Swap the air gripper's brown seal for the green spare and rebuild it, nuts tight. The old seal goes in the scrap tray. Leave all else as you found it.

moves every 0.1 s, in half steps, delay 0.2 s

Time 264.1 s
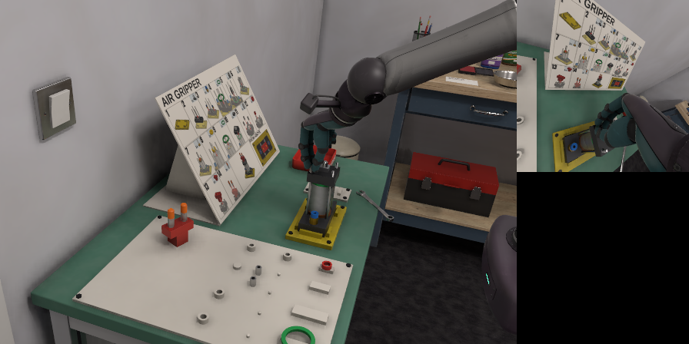C527 R536613472501600500449500586002t516539625i524555625m506555625r490540562l479539556e626516427

R502498502500442500500t500508498i499497499m500497499l500500498
R502500502500444500500t500509497i499496499m500497499r500501498l500501498
R502500502500444500500t500508498
R502500502500444502500l500501499
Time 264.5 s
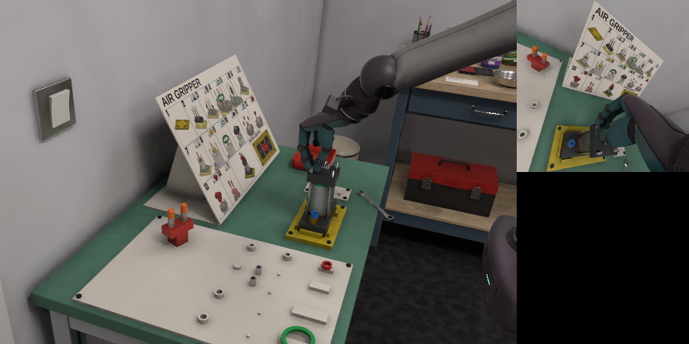C527 R537613472501600500425501566002t515539625i524555625m506555625r491540559l479540553e630515430

R502500502500444502500t501509497i499496498m500496498r499501499l500501499
R502500502500444502500t501511496i499496498
R500500502500444502500t501512496i499495498m500495498l500501499
R500498502500442502500t501511496r500501499
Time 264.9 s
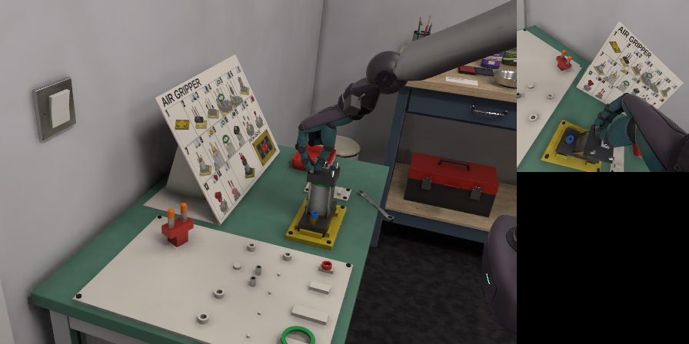C527 R537613472501600500408501540001t515539625i524554625m506555625r490541557l478541552e632515433

R500498502500442502500
R498498502500442502500r500502499
R498498502500440502500
R498498500500434502500
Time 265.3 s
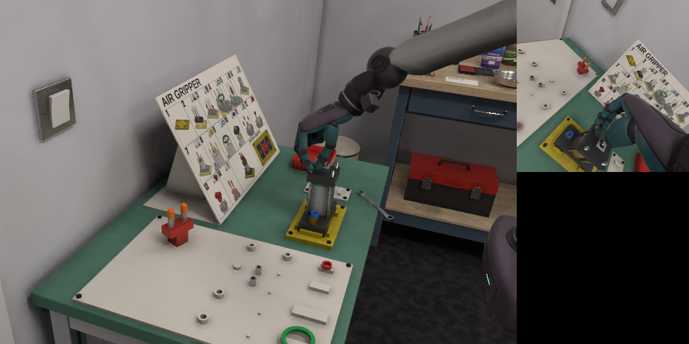C527 R537613472501600500401501510001t515539624i524554625m506555625r490542556l478542551e630516436

R500500500500424500500
R500500500500412500500
R500500500500396500500e436524556
R500500500498380500500
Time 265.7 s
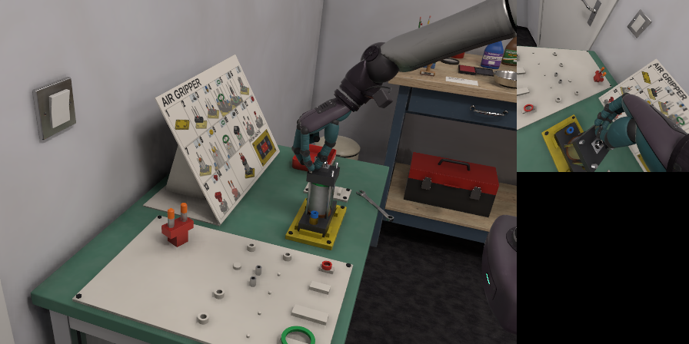C527 R537613473501600501403501474001t515539624i524554625m506555625r490543556l478542551e625517442

R500500500498364500500
R500498500498356500500
R500500500498352500500
R500500498498350498500
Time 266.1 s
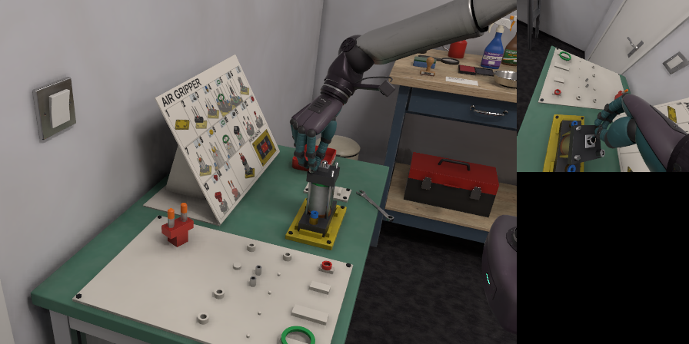C527 R536613473500600501439501421001t515538625i524554625m506554625r490543556l478542551e613523453

R502500498498348498500
R500498498499370496500t501507498i499497499m500498499
R500498498499414496500t500501500i500499500m500499500
R500498498501454496500t500498500i500502500m500502500
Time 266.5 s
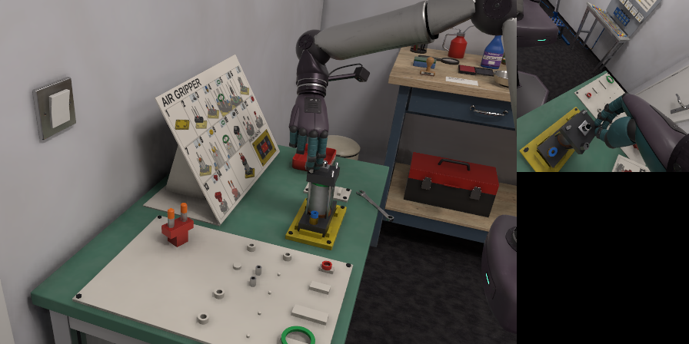C527 R536613473499600500516501401001t515538624i524554625m506554625r490543556l478542551e600532462

Rt499496500i500504500m500504500
Rt499494500i500506500m500507500r500499502l500499501
Rt499495499i500506499m500507500r500497503l500498504
R504500501500500500500t500497500i499503500m500504501r500498506l501497504
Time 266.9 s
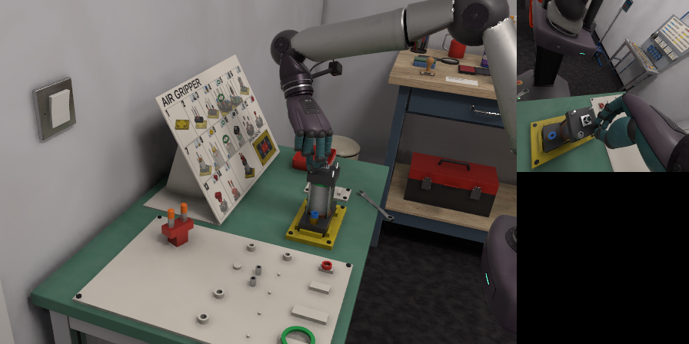C527 R536613473500600500543500410007t516535625i524557625m506557625r490543556l478542551e597534463

Rm500501500r500500504l501499505
Rt500501500r500500503
Rt500501500r500500502l500500503
Rr500500502l500499502
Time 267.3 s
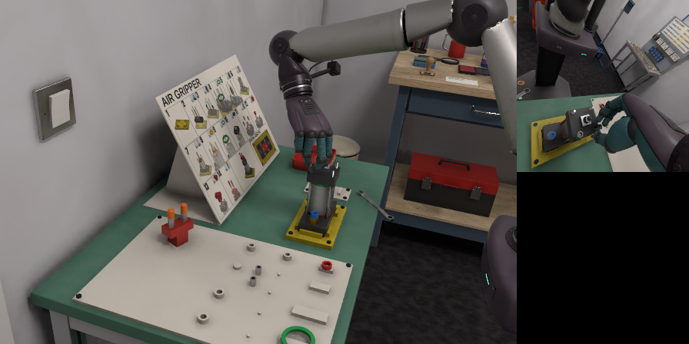C527 R536613473500600500543500410016t515531625i524561625m506562625r490541561l479539556e597534463

Rr500500502l500500502
Rr500500502
Rr500500502
hold
R502494500500508500500r500499501
R502486500502526500500
R504478501502556500500e530474484
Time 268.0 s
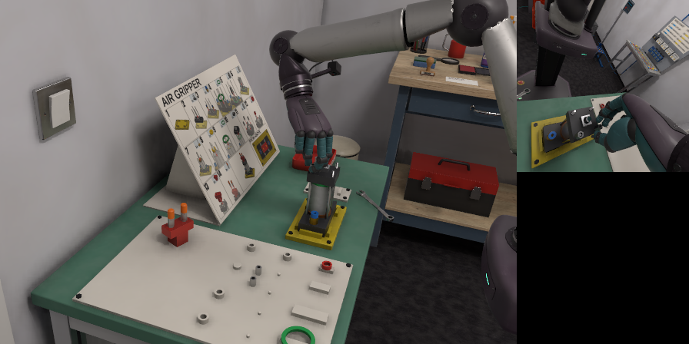C527 R536613473500600500543500410015t515532625i523561625m506561625r490541565l478539559e597534463

R504474499502592502500
R504476499500622502500
R504482501500640502500
R504490501498648502500
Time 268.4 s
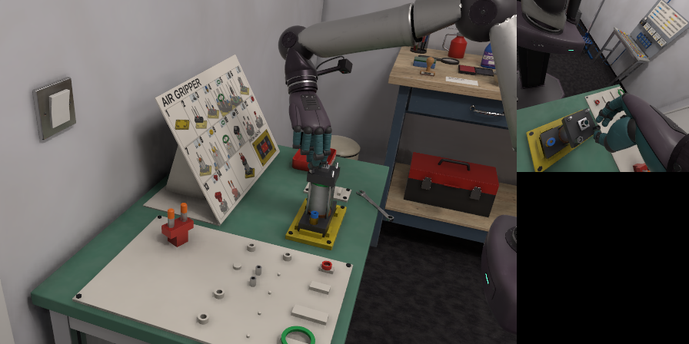C527 R536610473500600501511501401014t515532625i523561625m506561625r490540566l478539559e604529459

R504494501498650502500
R504496501500650502500
R504498501500648502500
R504498501500640502500
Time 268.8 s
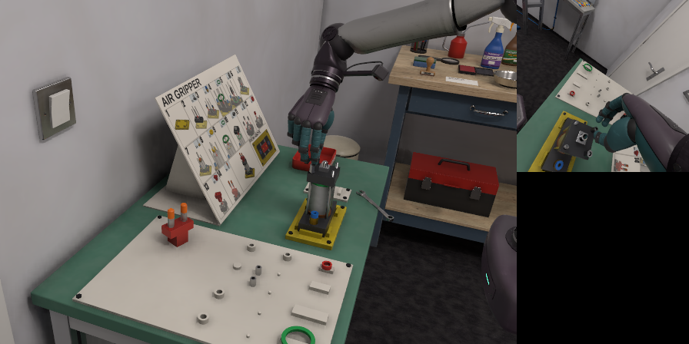C527 R536608472501600501437501422014t515532625i523561625m506561625r490540566l478539559e618520449

R506498501501626504500
R504498501501612504500
R502498500501598504500e543492449
R500498498502586502500
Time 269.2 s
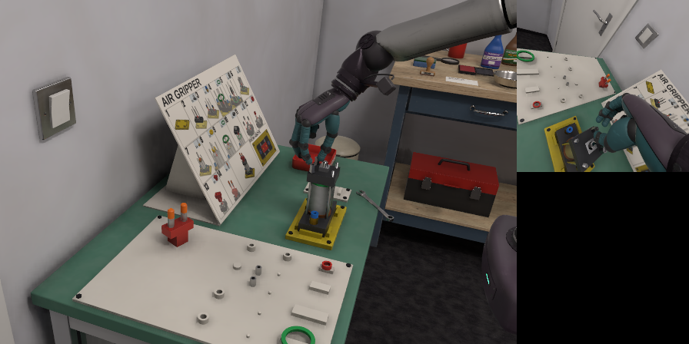C527 R537609473502600500401502487014t515532625i523561625m506561625r490540566l478539559e630516437

R500496498502576502500
R500496498502572502500e508498471
R498500500502572502500
R498504498502574502500e482502465
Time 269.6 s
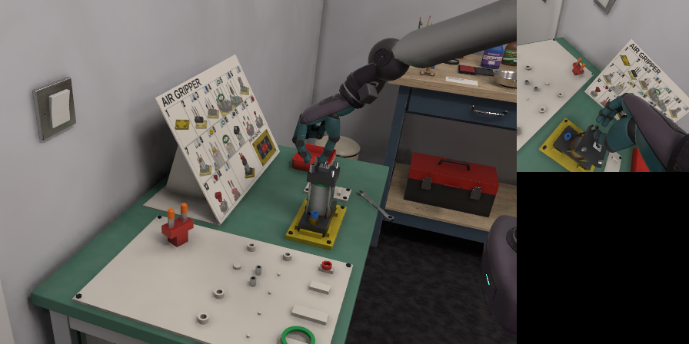C527 R537609472501600500406501534014t515532625i523561625m506561625r490540566l478539559e634515431

R498510500502578502500
R500512500502578502500
R500516502502580502500
R500518502504572502500
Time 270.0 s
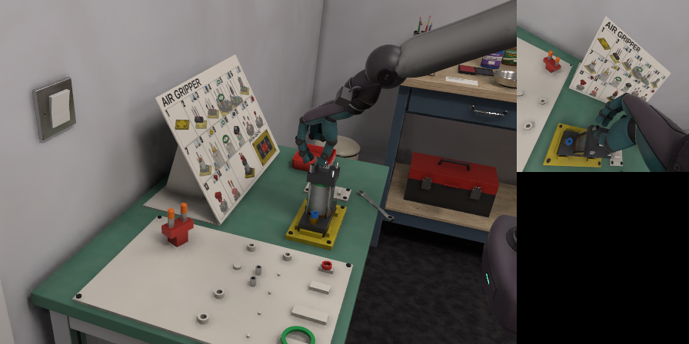C527 R537610472501600499426501568014t515532625i523561625m506561625r490540566l478539559e630516426

R500514502504550501500
R502506502502528500500t500506500i500495500m500495500
hold
Ri500495500
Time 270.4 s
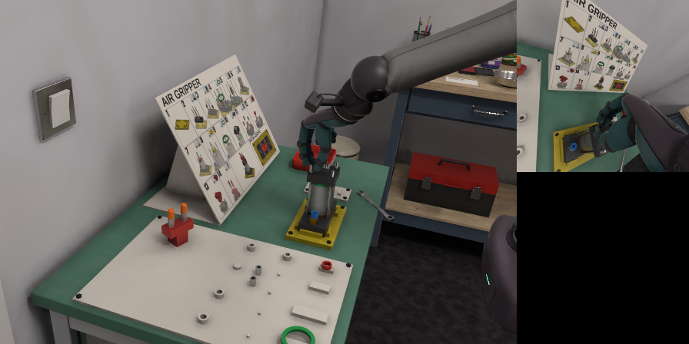C527 R536613472500600501454500589014t515532625i523561625m506561625r490540566l478539559e623517421

R502500500t500504500i500495500m500495500
Rt500500499i500495500m500499500
Ri500494500
Rt500507498i500499499m500498499
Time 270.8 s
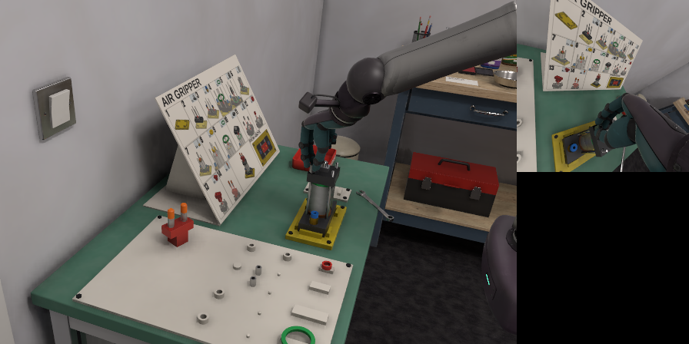C527 R536613472500600501457500590005t515537625i524555626m507557626r490540566l478539559e623517421

Rt501512497i499498498m499495498r500501498l501500498
R504500501500492500500t501511497r500500497
R504500501500472500500i499497498l501500497
R504498502500452500500t500508498m500496498r500500497
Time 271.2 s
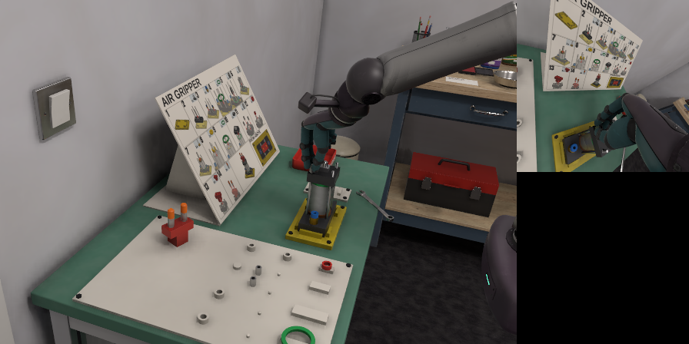C527 R536613472500600501457500590003t515538624i524554625m506556625r490540565l479539558e623517421

R502498502500442500500r500500497l500500498
R502498502500440502500l500500498
R502498502500442502500t500508497r500500497l500500498
R502500502500444502500
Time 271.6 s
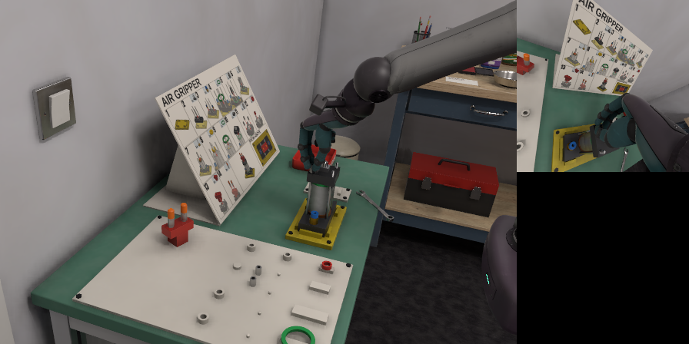C527 R537613472501600500437500577002t516539625i524554625m506556625r490540561l479540555e628516425

R502498502500444500500r500501497l500501498
R502498502500444500500
R502498502500444500500
R502498502500444502500r499501499l500501499
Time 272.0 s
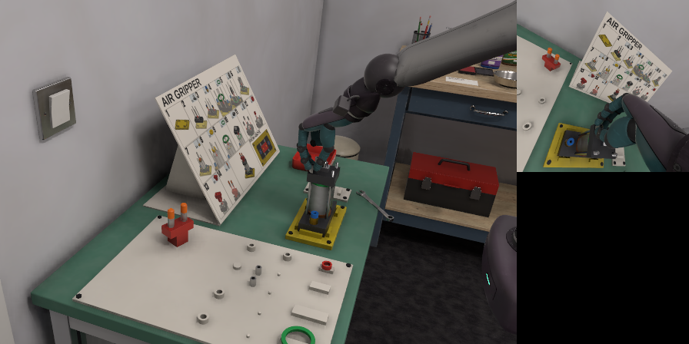C527 R537613472501600500416501554002t515539624i524554625m506556625r490540558l479540553e631515429

R500498502500444502500
R500498502500444502500t500509497i499495498m500496498r500501499l500501499
R500498502500442502500t500510497m500495498r500501499
R500498502500442502500t500511496
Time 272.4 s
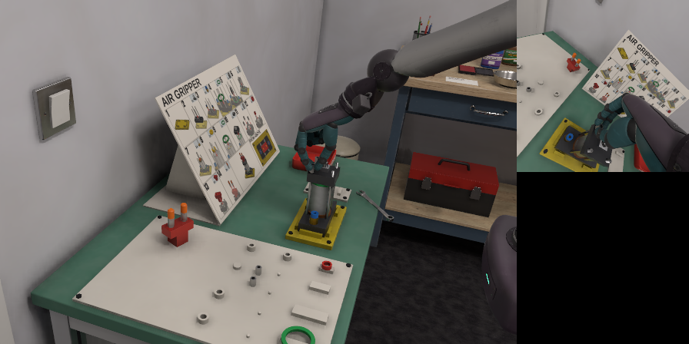C527 R537613472501600500404501527002t515539624i524554625m506556625r490541557l478541552e630516433

R500498502500440502500r500501499
R498498502500434502500
R500498502500426502500
R500498500500414500500
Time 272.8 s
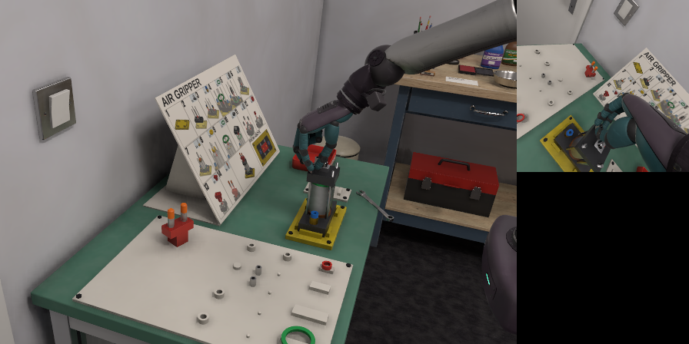C527 R537613473501600500400501495000t515539624i524554625m506555625r490542556l478542551e627516436

R500498500500396500500
R500498500500380500500
R500498500498366500500
R500498500498358500500e404550568
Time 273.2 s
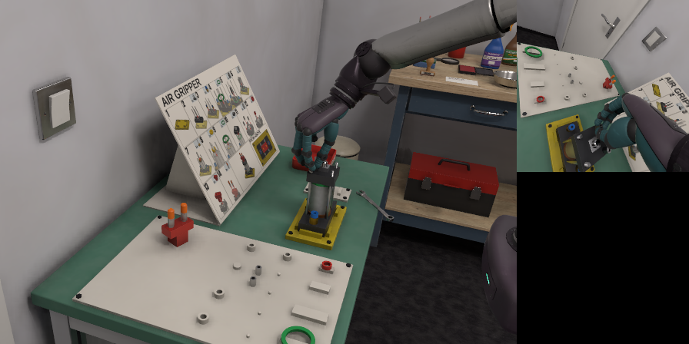C527 R537613473500600501414501449001t515539624i524554625m506555625r490543556l478542551e618519444

R500498500498352500500
R500498498498350498500
R500498498500350498500
R500498498500366498500t501507498i499497499m500498499
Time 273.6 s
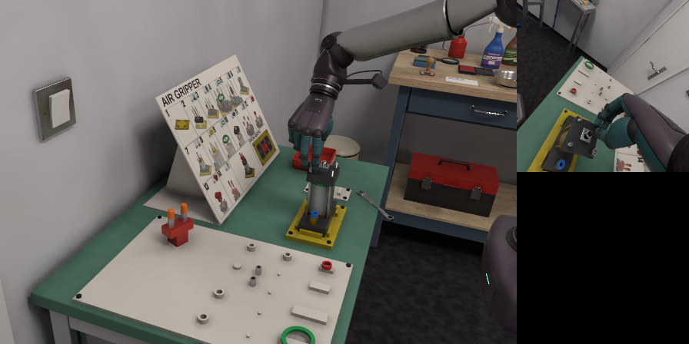C527 R536613473499600501474501404001t515538624i524554625m506554625r490543556l478542551e604527454

R500498498500408498500t500501500i500499500m500499500
Rt500498500i500501500m500502500
Rt499496500i500503500m500504500
Rt499496500i500504500m500505500
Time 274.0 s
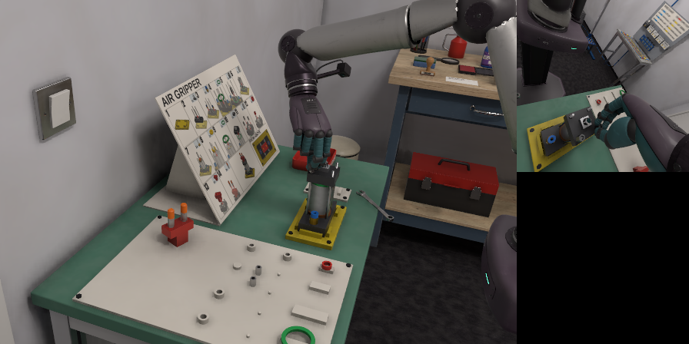C527 R536613473499600500538501408002t516538624i525555625m506554625r490543556l478542551e596533458

Rt499497500
R502500500500500498500i500502500
Rt500499500i499502500m500502500r500500503l501498502
Rt500499500r500499504l500499503
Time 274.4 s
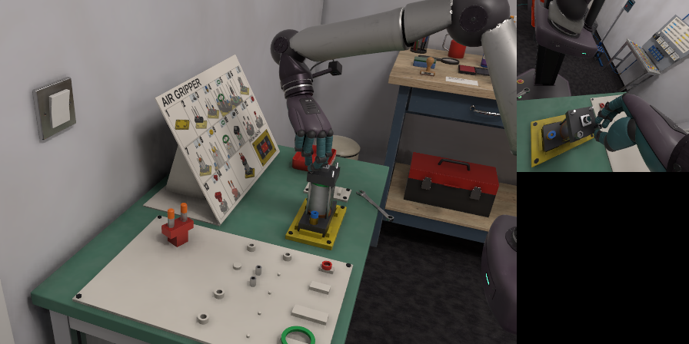C527 R536613473499600500543501410011t515534624i525559625m506559625r490543556l478542551e595534458

Rr500498507l501498506
Ri500501500r500499504
Rr500500504l500500503
Rr500500502l500500502
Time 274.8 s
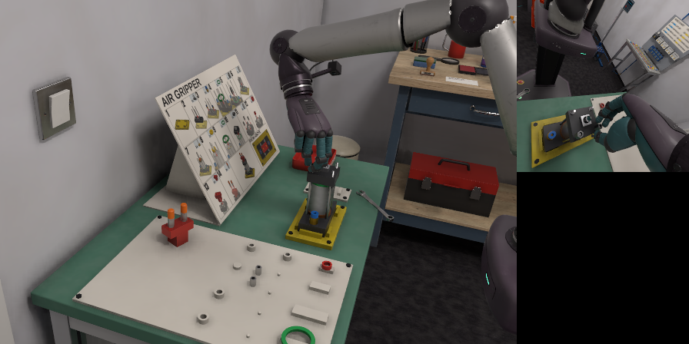C527 R536613473500600500543500410013t515533624i524560625m506561625r490541561l479540556e595534458

Rr500500502l500500502
Rr500500502
Rr500500502
Rr500499501
R502494498500506500500
R504486499500522500500
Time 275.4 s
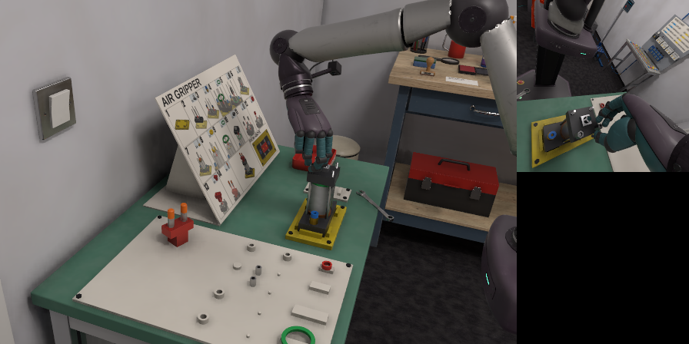C527 R536613473500600500543500410014t515533624i524561625m506561625r490541566l479539559e595534458

R506478499500550500500
R506474501500588500500e549462480
R506476501500620502500e569450467
R504482501500638502500
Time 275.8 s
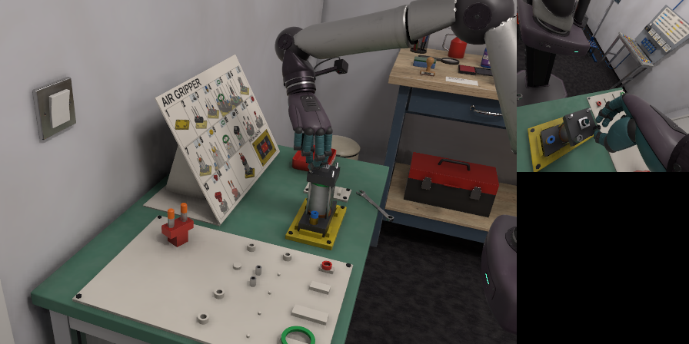C527 R536610472500600500521500402014t515533624i524561625m506561625r490540566l479539559e598531457

R504488501500648502500
R504494501500650502500
R504496501500650502500
R504498501500648502500
